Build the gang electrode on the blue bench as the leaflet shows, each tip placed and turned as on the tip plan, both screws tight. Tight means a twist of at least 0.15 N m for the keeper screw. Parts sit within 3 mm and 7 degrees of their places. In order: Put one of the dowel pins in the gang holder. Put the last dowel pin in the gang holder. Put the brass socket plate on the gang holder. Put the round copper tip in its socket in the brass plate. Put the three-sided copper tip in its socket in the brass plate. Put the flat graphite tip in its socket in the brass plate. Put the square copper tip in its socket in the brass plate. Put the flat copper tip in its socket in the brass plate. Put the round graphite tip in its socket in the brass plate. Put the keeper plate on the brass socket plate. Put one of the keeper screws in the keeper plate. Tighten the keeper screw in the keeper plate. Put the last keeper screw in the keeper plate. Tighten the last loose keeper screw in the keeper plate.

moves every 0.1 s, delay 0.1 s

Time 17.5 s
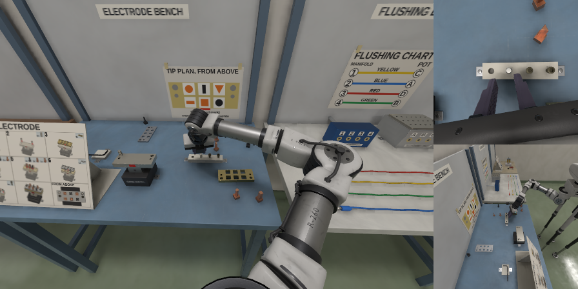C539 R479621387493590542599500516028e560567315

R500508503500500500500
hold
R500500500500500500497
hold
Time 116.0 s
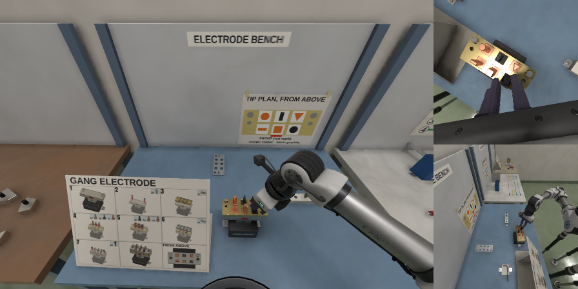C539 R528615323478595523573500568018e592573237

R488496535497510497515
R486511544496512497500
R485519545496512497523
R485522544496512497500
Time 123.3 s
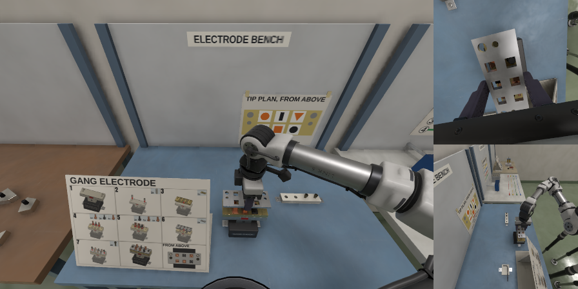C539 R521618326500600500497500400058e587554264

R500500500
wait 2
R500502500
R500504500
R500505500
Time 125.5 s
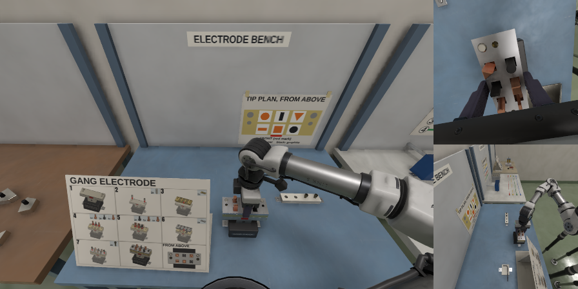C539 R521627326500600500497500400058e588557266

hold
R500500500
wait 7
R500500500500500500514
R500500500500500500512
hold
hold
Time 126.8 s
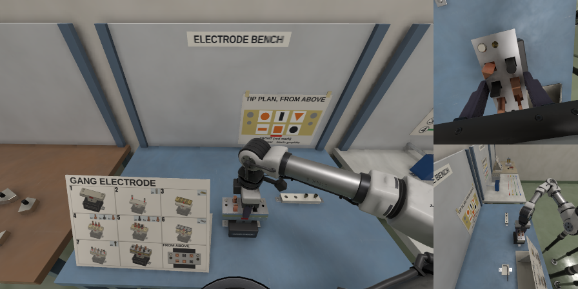C539 R521627326500600500497500400058e588557266

hold
hold
hold
hold
R500492500
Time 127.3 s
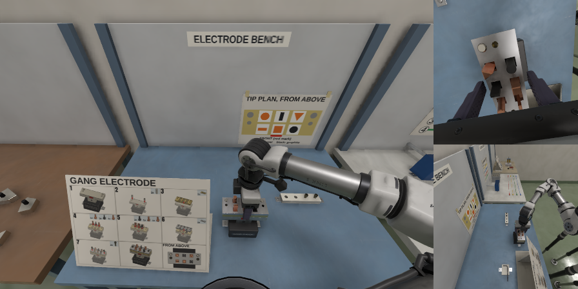C539 R521627326500600500497500400070e588557266

R500482500
R502470501500499500500
R505464502500498500496
R516472506500493501500
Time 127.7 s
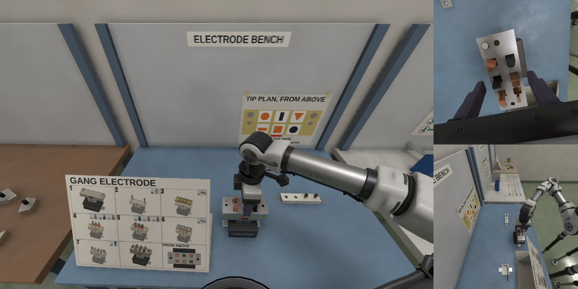C539 R521620326500600500498500400070e587554264

R528486510500487500491
R536502513500483500500
R538512514500481500487e508523491
R539517514500481500500e508526492
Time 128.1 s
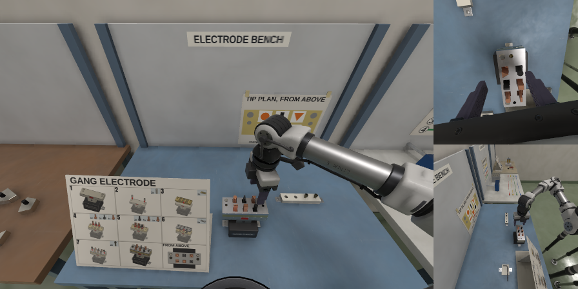C539 R531613330499600500515500401061e588555259

R539518514500482499495
R539518514500482499500
R539517514501481499496
R539517514501481500500
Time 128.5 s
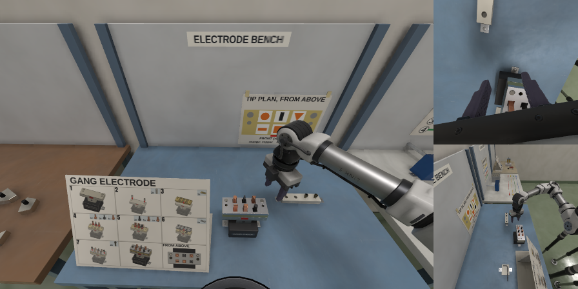C539 R550621337499600499544500410048e591567256

R538517514501482500495
R538517514500482499500
R539517514500481499496
R539517514501481499500
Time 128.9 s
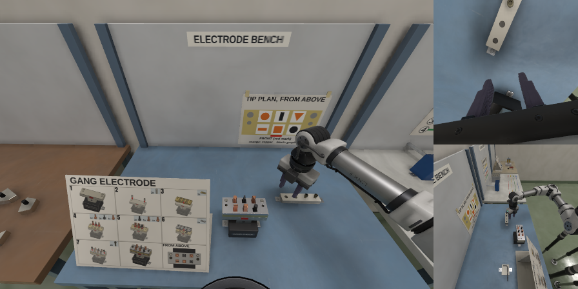C539 R564627342499600500564500423043e592571256

R538517514501482500495
R538517514500482499500
R537518514500482499497
R532520512501484499500
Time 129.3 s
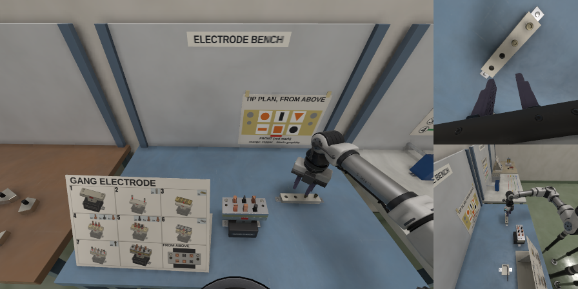C539 R580634348499600500582500443034e592576258

R525523509501487500500
R515520506
R505516502500497500500
R501509501
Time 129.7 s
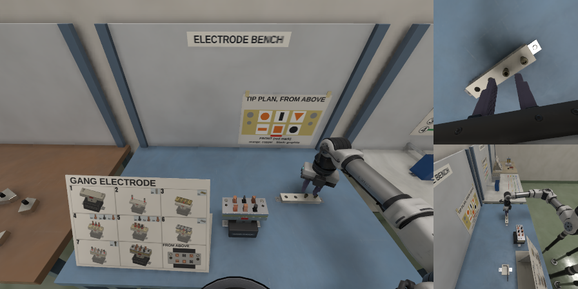C539 R591643352499600500591501459031e592581261

R500503500
hold
hold
R500505501
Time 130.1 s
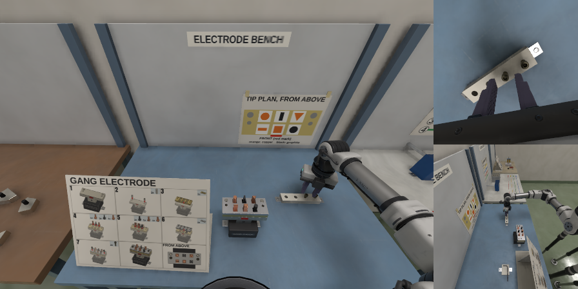C539 R591646352499600500592501460031e592582261

R500509501500500499500
R500511501
R500509501
R500505500
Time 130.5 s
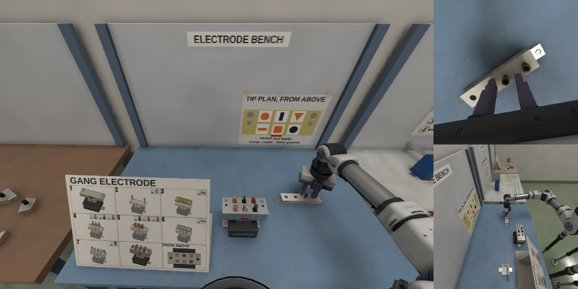C539 R591650352500600500592500460031e592584262

hold
hold
R500500500500500500469
hold
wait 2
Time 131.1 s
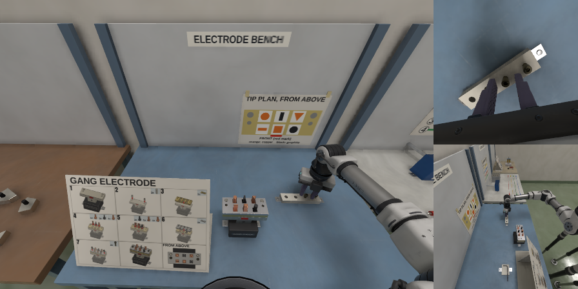C539 R591650352500600500592500460031e592584262

hold
hold
hold
hold
R500489500
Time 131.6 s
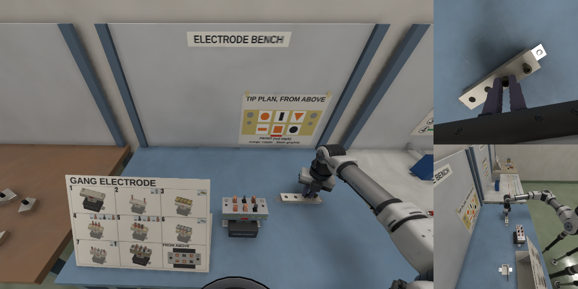C539 R591650352500600500592500460012e592584262

R499478500
R492470496500495500500e501488496
R482469492500490500500
R475473488500485500500
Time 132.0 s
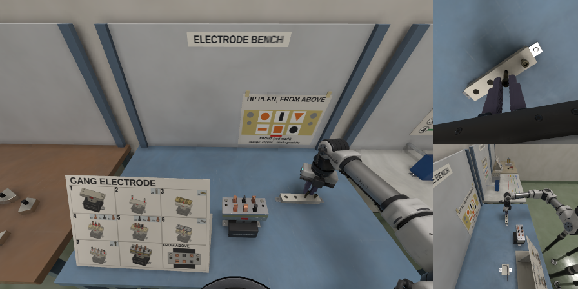C539 R589641351500600500593500464012e592580260

R471479486499482500500
R469482485499481501500
R469482485500481501500
R468482485500481501500
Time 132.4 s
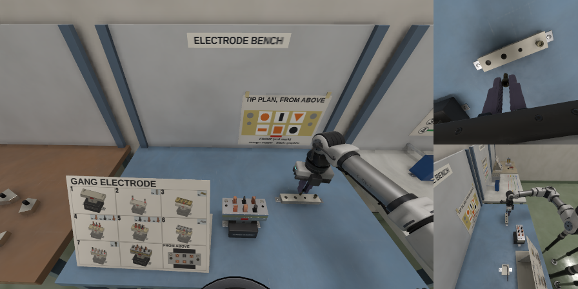C539 R578633346501600500599499486012e592576256

R468482485500481500500
R469483485500481500500
R468483485500481501500
R468483486499481501500
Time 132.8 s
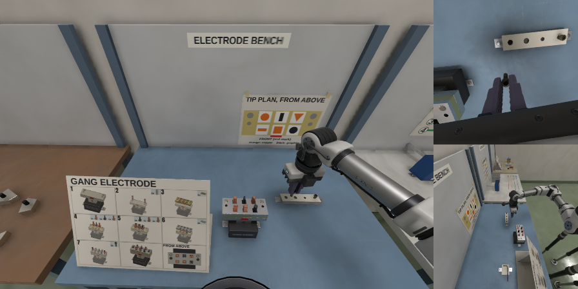C539 R563625339501600501598499518012e592572252

R468482486499480500500
R468482485500480500500
R469482485500481501500e499497501
R469482485500481501500
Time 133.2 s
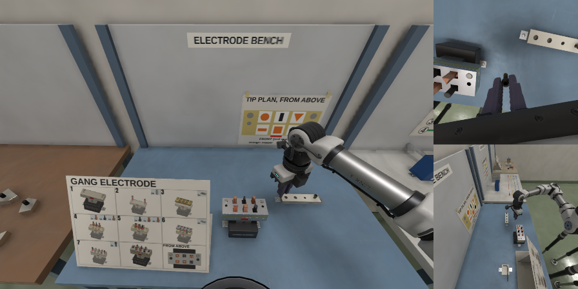C539 R551618333501600501591499542012e592569252

R469485486500481501500
R473494488500484500500
R479505490499488500500
R489513494499493500500
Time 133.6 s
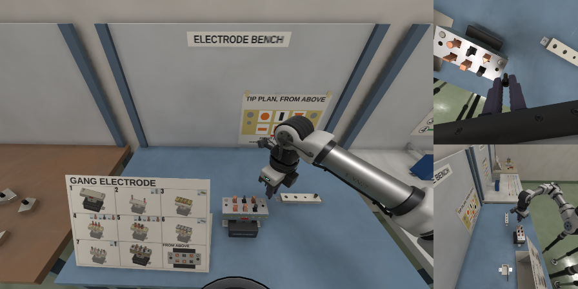C539 R539612327500600501576499564012e592567254

R496515498
R500510500
hold
hold
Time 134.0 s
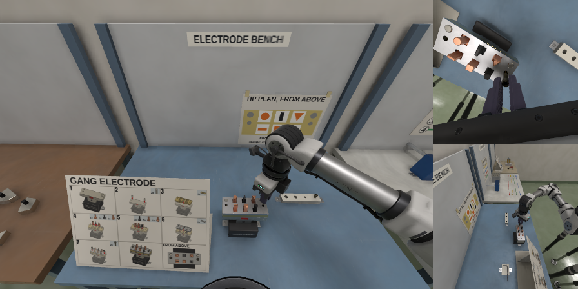C539 R536617326500600500572500569012e592569255

hold
R500501500
R500503501501500499500
R499505501
R500505500
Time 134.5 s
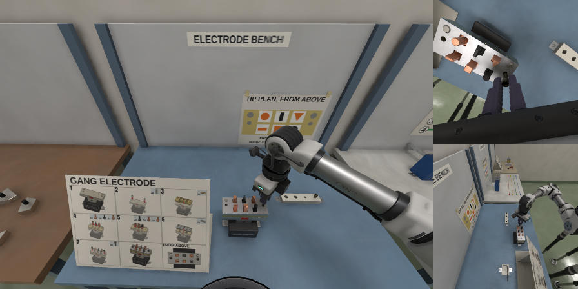C539 R536618326501600501572499569012e592570255

R500505500
R500505500
R500505500
R500505500
